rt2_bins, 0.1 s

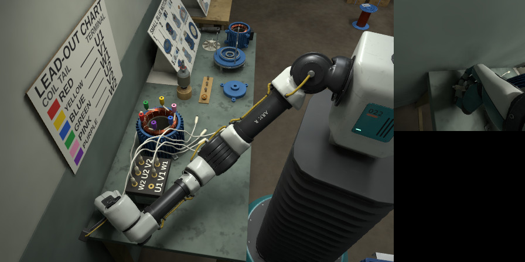R 442 -616 -5, 1 -4 -100, -40 -92 4, 1, tips 18 34 105, 19 56 107, 6 44 66, -10 40 59, -21 40 54. Base. Camera 686 -184 911, -58 -28 -77, -44 90 0

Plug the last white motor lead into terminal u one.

0 131 131 128 128 125 134 255 127 129 127 128 127 128 128 128 127 128 128 128 128 129 127 128 128 128
